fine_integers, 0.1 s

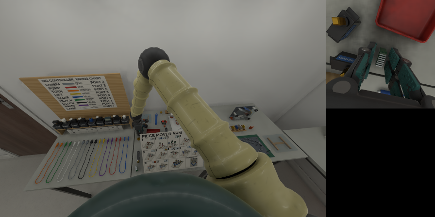R 681 145 26, 0 0 -100, -100 1 0, 29. Base. Head -5 45. Camera 131 -7 855, 70 -6 -71, -9 -100 0
68080,14541,2613,-22135,22253,38,2883,0,0,0,-887,7856

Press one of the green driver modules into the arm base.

68076,14533,2616,-22137,22257,39,0,4,0,2,-896,7862
